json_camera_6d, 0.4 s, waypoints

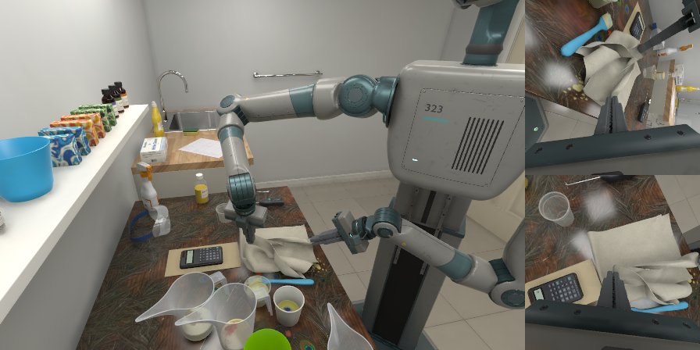R -41 219 941, 7 71 70, 94 18 -27, 2. L 184 227 944, -64 35 68, -52 -85 -5, 2. Camera 1508, 0 -89 -46
{"right": {"position": [-0.041, 0.219, 0.941], "rotation": [0.321, -0.681, 0.658, 0.945, 0.180, -0.274], "gripper": 0.002}, "left": {"position": [0.184, 0.227, 0.944], "rotation": [-0.560, 0.391, -0.731, -0.523, -0.851, -0.055], "gripper": 0.002}}

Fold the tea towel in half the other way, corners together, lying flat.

{"right": {"position": [-0.043, 0.229, 0.977], "rotation": [0.183, -0.668, 0.721, 0.983, 0.122, -0.137], "gripper": 0.000}, "left": {"position": [0.183, 0.237, 0.980], "rotation": [-0.559, 0.386, -0.734, -0.500, -0.863, -0.073], "gripper": 0.000}}
